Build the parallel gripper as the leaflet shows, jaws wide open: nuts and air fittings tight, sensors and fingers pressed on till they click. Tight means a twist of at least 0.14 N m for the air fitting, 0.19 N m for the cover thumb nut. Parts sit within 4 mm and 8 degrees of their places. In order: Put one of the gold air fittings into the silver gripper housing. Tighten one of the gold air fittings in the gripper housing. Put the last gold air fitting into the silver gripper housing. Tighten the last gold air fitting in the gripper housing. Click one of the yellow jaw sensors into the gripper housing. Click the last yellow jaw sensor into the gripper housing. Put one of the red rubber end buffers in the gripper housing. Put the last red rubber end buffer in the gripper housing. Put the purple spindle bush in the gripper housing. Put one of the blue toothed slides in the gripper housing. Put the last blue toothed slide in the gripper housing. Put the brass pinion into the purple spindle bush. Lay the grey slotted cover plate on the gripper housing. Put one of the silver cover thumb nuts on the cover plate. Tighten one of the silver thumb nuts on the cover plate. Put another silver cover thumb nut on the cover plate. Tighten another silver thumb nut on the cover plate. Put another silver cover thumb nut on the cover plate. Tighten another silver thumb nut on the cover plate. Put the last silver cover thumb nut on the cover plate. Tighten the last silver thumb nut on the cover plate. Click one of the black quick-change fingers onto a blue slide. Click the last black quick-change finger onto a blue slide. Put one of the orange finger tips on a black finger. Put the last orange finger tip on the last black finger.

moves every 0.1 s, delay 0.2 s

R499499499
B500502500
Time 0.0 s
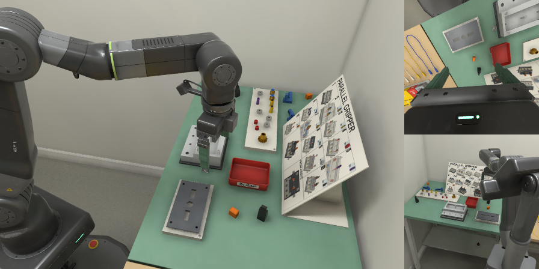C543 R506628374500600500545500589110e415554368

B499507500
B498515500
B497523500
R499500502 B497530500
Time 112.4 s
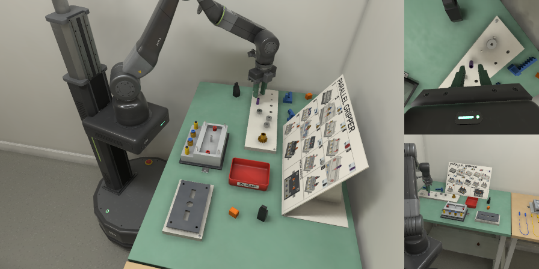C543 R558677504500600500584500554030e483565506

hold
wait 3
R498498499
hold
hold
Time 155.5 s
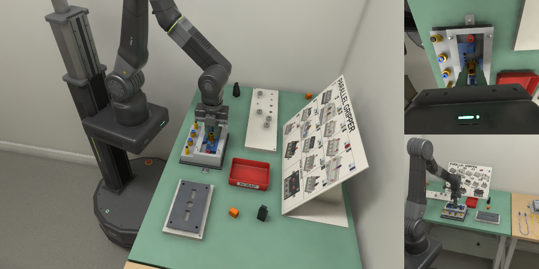C543 R506676438500600500598500483017e455551479

R500506500
R499504500
hold
R499503500500500500500
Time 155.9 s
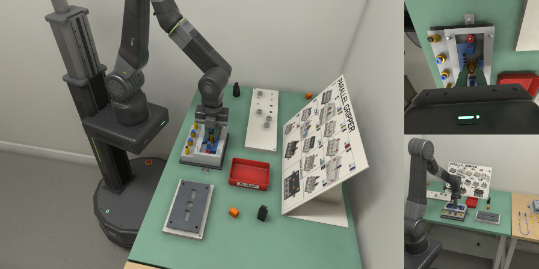C543 R506678438500600500598500483017e457552478

hold
hold
R500499500
hold
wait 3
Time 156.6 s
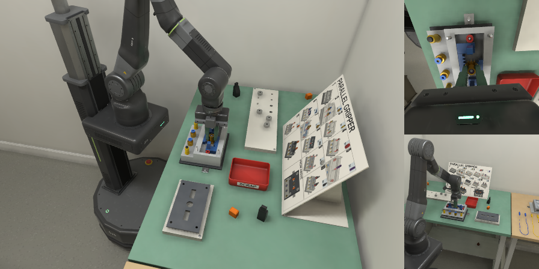C543 R506678438500600500598500483017e457552478

R499500500500500500515
R499500500500500500508
hold
hold
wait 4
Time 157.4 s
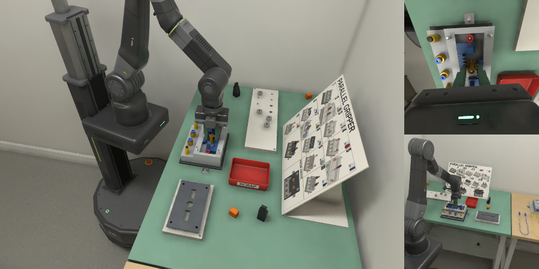C543 R506678438500600500598500483025e457552478

R499489501
R499479498500500500540
R495472484500500500540
R491473468500501500540
R486485453500501500540
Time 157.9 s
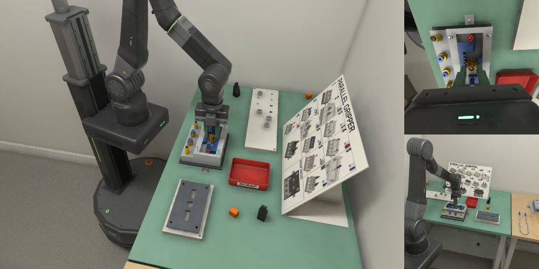C543 R506674437500600500598500483025e454551479

R483499443500501500540
R482507439500501500540
R483509439499501500540
R483510440499501500525
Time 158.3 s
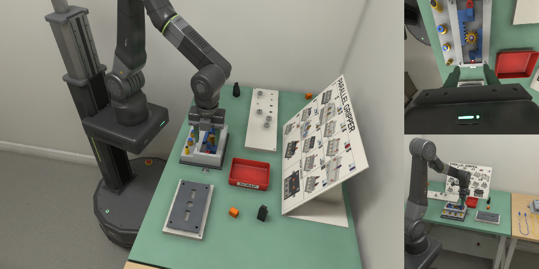C543 R501667419500600500598500481065e452551472

R482510441
R482510441499501500500
R483511445
R488514459
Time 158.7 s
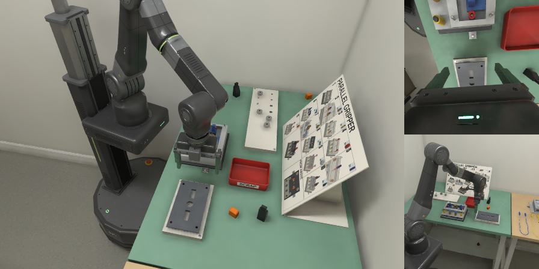C543 R493672392500600501598500480110e456557456

R493515476
R497511490
R499506498
hold
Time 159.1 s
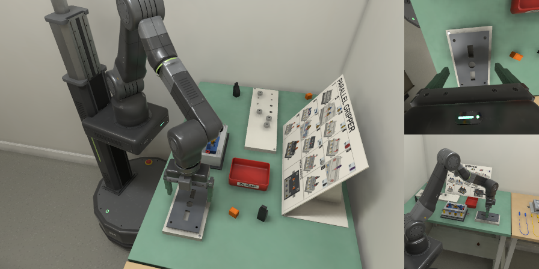C543 R488677374500600500598500480110e458565443

hold
hold
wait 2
R501499502
hold
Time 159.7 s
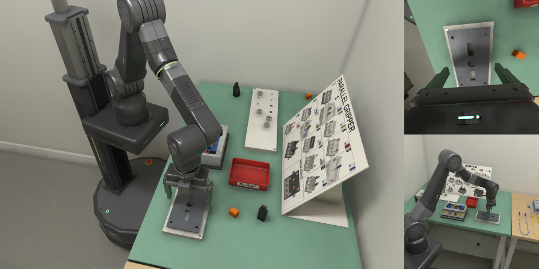C543 R488679373500600500598500480110e458566442

R500499502
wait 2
R499507501500501500500
R498515502
R498516501
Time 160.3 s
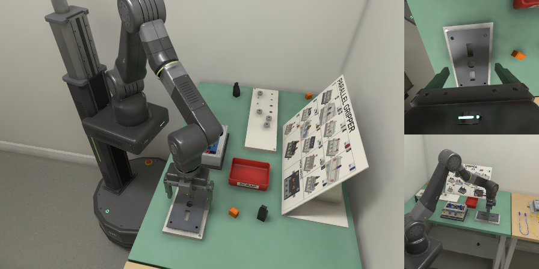C543 R488679373500600500598500480110e458566442

R499512501
R500506501
hold
hold
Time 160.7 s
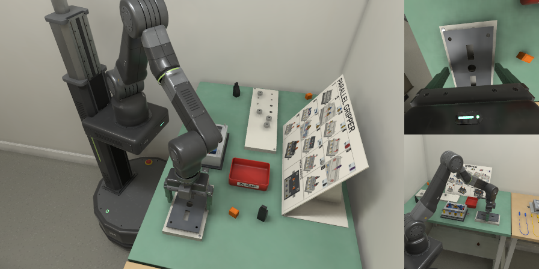C543 R488686373500600500598500479110e460568439

R500499501500500500460
R500499501500500500460
R499499501500500500460
R499499501500500500460
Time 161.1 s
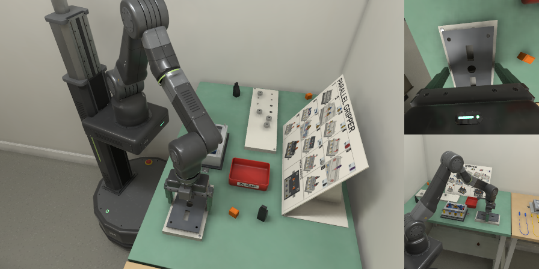C543 R488686373500600500598500479109e460568439

R499499501500500500490
R500499501500500500490
R500499501500500500490
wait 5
R499492502
R499484503
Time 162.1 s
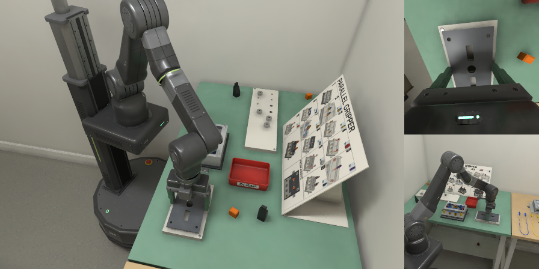C543 R488686373500600500598500479095e460568439

R502473507
R505466514
R509467529
R513474544
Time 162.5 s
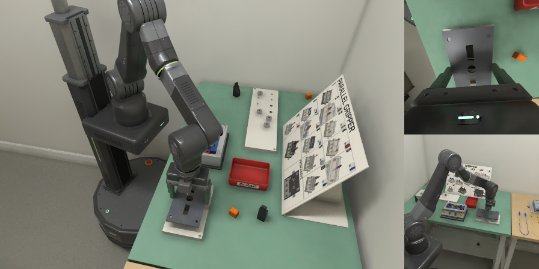C543 R488678375500600500598500479095e459565442

R515483553
R514490556
R514494557
R514495558
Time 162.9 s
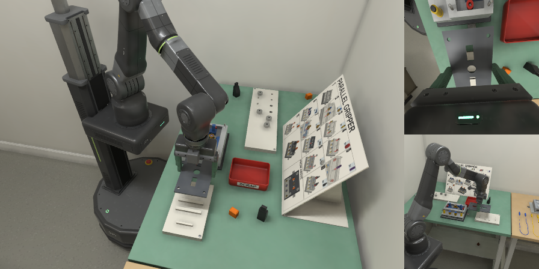C543 R494669394500600500598500479095e455557457

R514494557
R514494556
R513496555
R512499551
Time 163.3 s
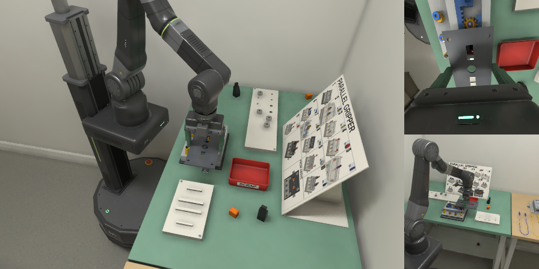C543 R500667418500600499598500479095e452551471

R509504537
R506508522
R503507509
R501503503
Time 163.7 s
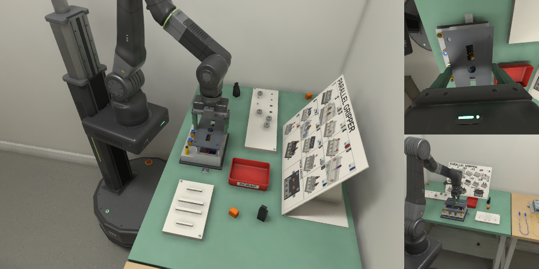C543 R505668437500600500598500479095e449549481

R500501500
R500501500
hold
hold
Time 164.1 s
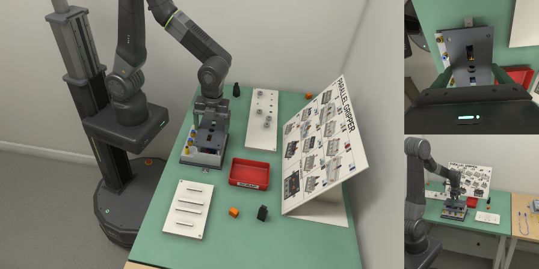C543 R506669438500600500598500479095e451549481

R499499500
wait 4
R499499500
R499499499
hold
hold
R499499501
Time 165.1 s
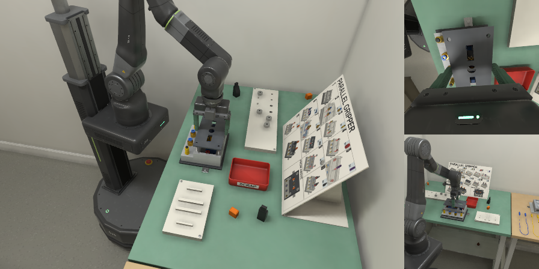C543 R506670438500600500598500479095e451549481

hold
R499500501
R500502501
R500503501
R499504500
R499504500
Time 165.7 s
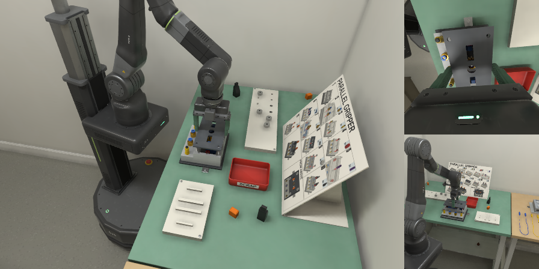C543 R506671438500600500598500479095e451550480

R499504501
R499504501
R499504500
R499505500
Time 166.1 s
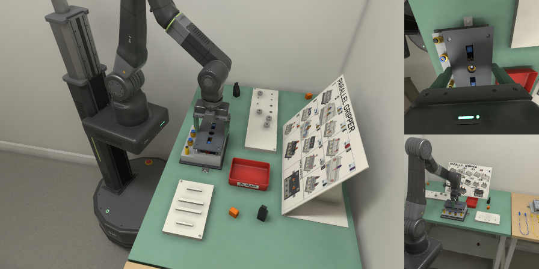C543 R506673438500600500598500479095e453550480

R499505501
R499504501
R499504501
R499504500
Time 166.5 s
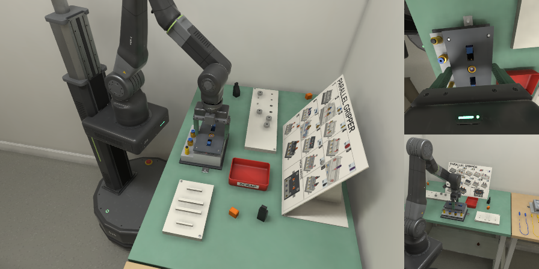C543 R506675438500600500598500479095e454551479

R499504500
R499504500
R499504501
R499504501
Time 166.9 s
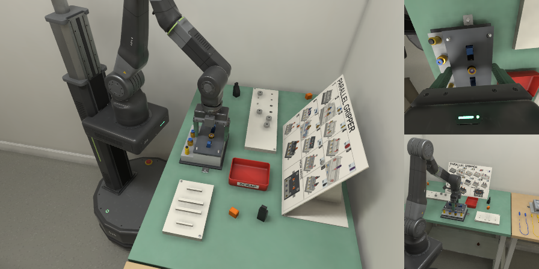C543 R506678438500600500598500479095e456551478

R499503501
hold
R499498500
hold
hold
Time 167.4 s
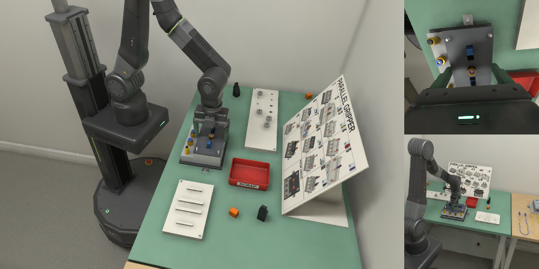C543 R506678438500600500598500479095e457552478

hold
hold
hold
R499499501500500500514
R499499501500500500508
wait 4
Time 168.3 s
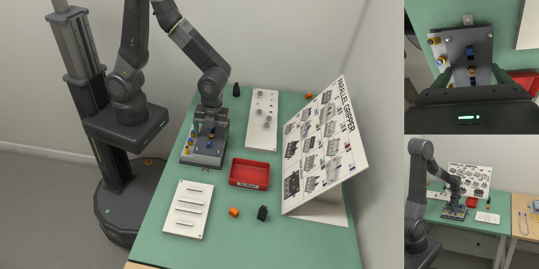C543 R506678438500600500598500479095e457552478

hold
hold
R500490500
R502481502500498500500
R513480507500488500500
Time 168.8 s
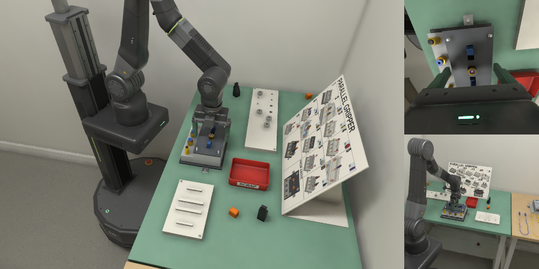C543 R506678438500600500598500479103e456552478

R525486512500477500460
R532493516500470500460
R532499517500467500460
R531502516500466500500
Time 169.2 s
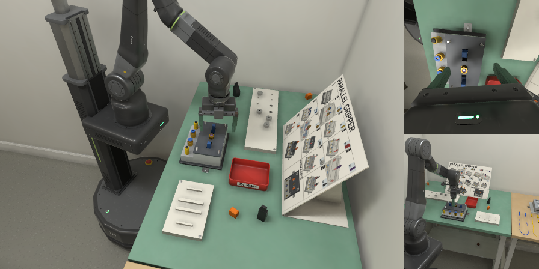C543 R513671442500600500600500502103e455551481

R529503514500466500460
R528503514500465499466
R527503514500465499500
R526504514500466500500
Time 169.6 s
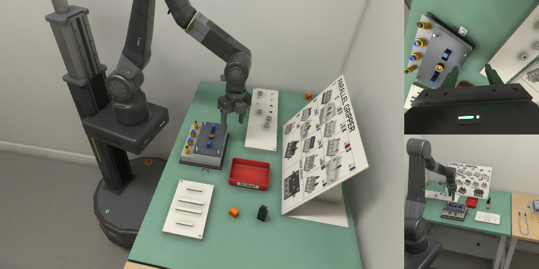C543 R527671449500600500586501552063e463554482

R526504513500466500500
R526504513500466500500
R526504513501466500500
R527504515501466499500
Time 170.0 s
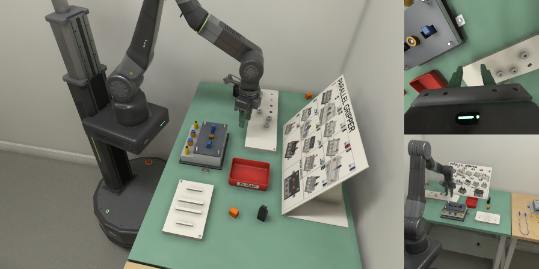C543 R539673455500600499548501588042e471557484

R528505515500466499500
R530506517500466500500
R532508517500468500500
R526512514500475499500
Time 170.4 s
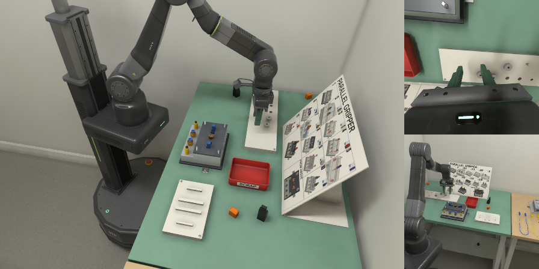C543 R551676461500600500499500600042e479562486

R517513509500483499500
R508510504500492499500
R502505500
R499502499500500500500
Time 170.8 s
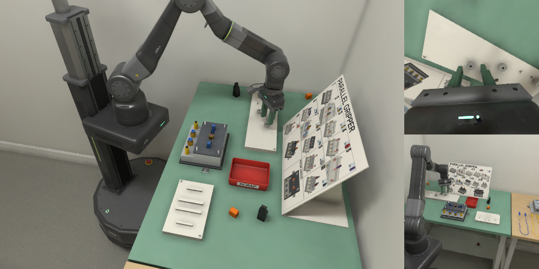C543 R562681466500600500466500594042e488568489

hold
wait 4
R498499499
hold
hold
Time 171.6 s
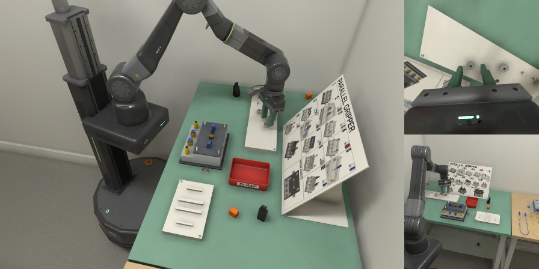C543 R562682466500600500465500594042e490569489

hold
R499505499
R499511498500501500500
R499512498
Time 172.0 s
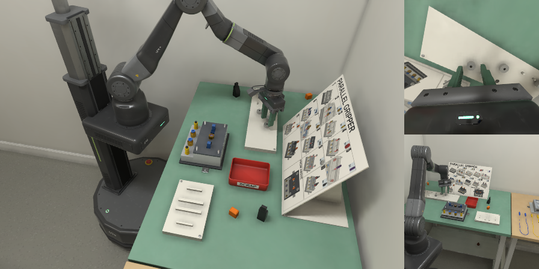C543 R562682466500600500465500594042e490569488

R499508499
R499504500
hold
hold
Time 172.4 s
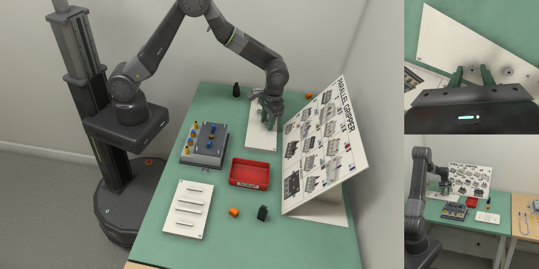C543 R562687465500600500466500594042e492571488

R499499500500500500460
R499499500500500500460
R499499500500500499460
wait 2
R499500500500500500475
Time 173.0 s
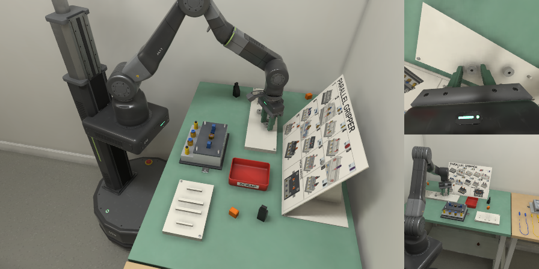C543 R562687466500600500466500594036e492571488

hold
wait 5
R499490499
R496481498500498500500
R486478495500490500500
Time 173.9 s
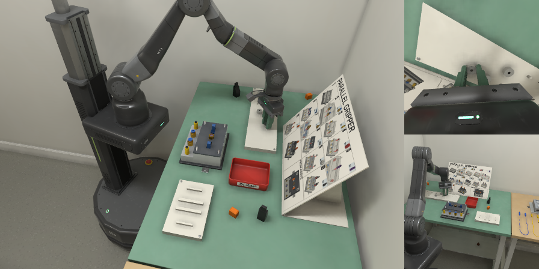C543 R562687466500600500466500594022e492571488

R475481492500480500500
R469483491500474500500
R468486492500471500500
R469488492500470501500
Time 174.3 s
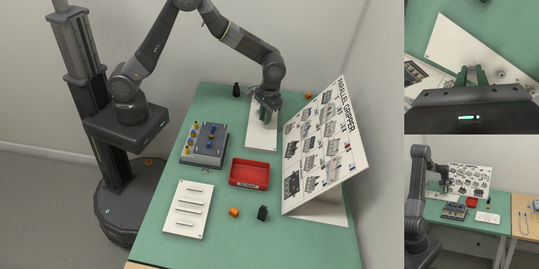C543 R556679464500600500452500588022e485566488

R470490492500469501500
R471490492500469500500
R471489492500469500500
R470489492500470500500
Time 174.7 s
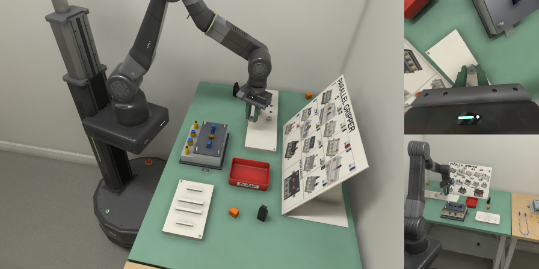C543 R543674460500600500419500558022e474559486

R469491492500470500500
R467491492500470500500
R468492492500472500500
R474498493500479501500
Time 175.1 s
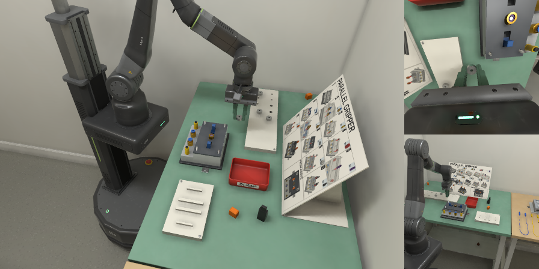C543 R530670456501600500401500516022e464554486

R482504495499486501500
R491505497499493500500
R496503499
R499502500
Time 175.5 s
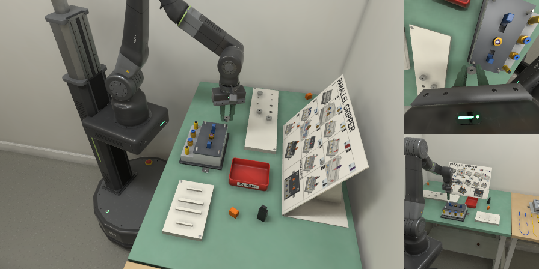C543 R520669453500600500401500483022e457551485

R499502500
hold
hold
hold
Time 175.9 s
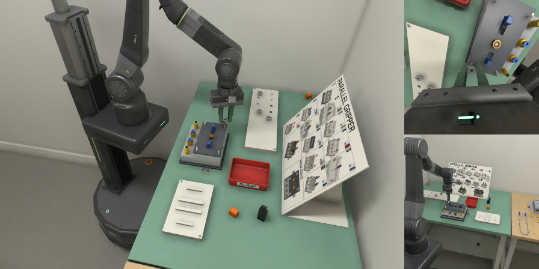C543 R519671453500600500402500481022e457551485

R499500501
R499502500
R499504500
R499505500
R499505500
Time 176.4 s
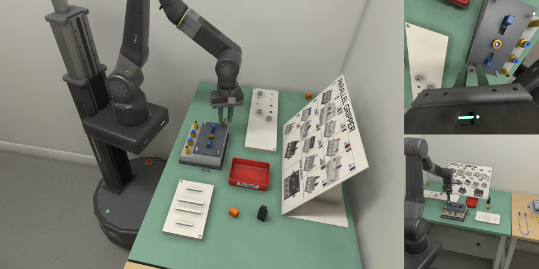C543 R519671453500600500402500481022e457551485

R500505500
R499506501
R499505501
R499505501
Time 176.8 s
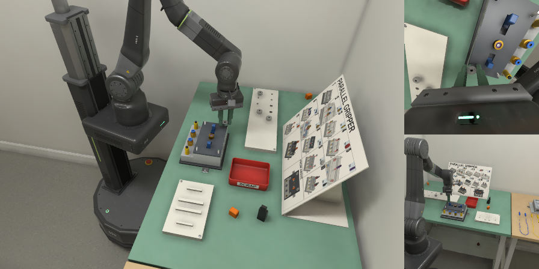C543 R519674453500600500402500481022e459552485

R499505501
R499506501
R499499500
hold
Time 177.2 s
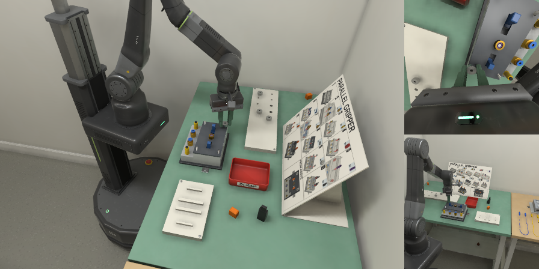C543 R519675453500600500402500481022e460552485

hold
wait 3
R499500501500512500500
R498500501500526501500
R498500501501540501500
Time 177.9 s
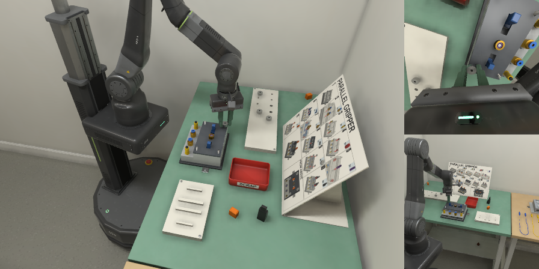C543 R519675453500600500402500481022e460552485

R498501500500549500500
R498501500500553501500
R499500500500554501500
R498500500500555501500
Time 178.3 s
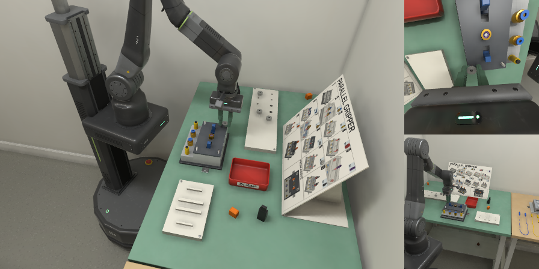C543 R519675453500600500407500535022e460552485

R499500501500554500500
R499500501500554500500
R499500501501554501500
R499500501500554500500
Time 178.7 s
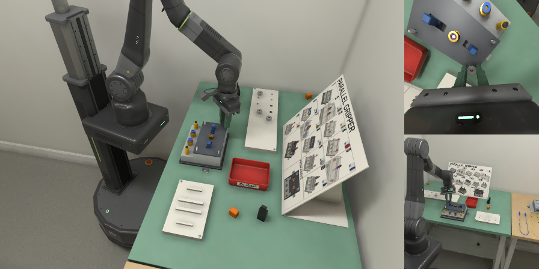C543 R519675453500600500462500592022e460552485

R499501501500554500500
R499501501500554500500
R499501501500554501500
R499501500501554500500
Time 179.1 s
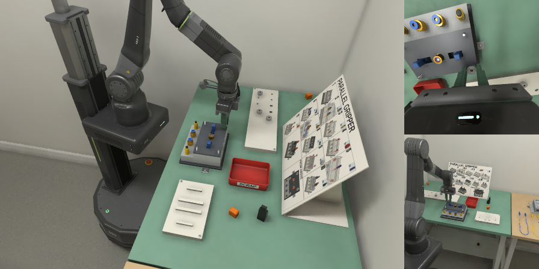C543 R519675453500600500541500591022e460552485

R499501500500554500500
R499500500500554501500
R499500500500554501500
R499500500500555501500
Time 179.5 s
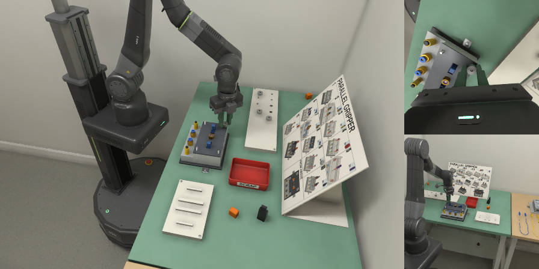C543 R519675454500600501594500533022e460552484

R499500500500555501500
R499500500500554501500
R499500500500554501500
R499500500500554501500
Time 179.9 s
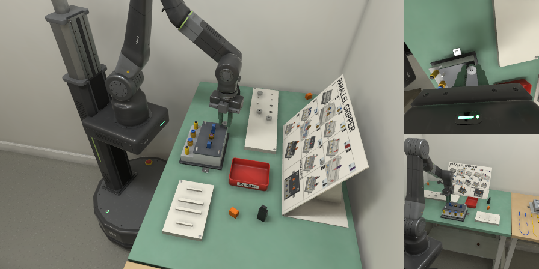C543 R519675454500600501588500453022e460552484

R499500500500552501500
R499500500500544500500
R499500500500533500514
R499500500500518500507
